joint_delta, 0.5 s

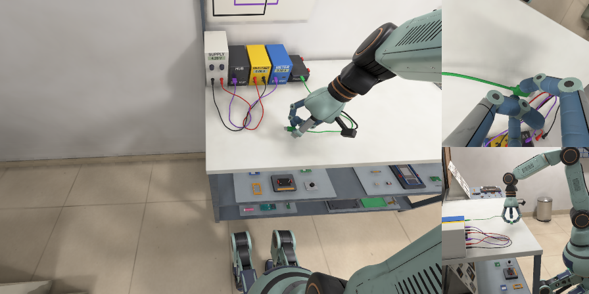R joints 19 -2 111 25 65 -111, 389 -39 39, 5 32 -95, 16 93 32, 24, tips 0 28 98, 15 7 132, -15 6 132. Torso joints 79. Base. Camera 74 205 451, 55 -4 -84, -7 -100 0

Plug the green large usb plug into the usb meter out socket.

R470526462522427716485t500500500i495499498m504500497
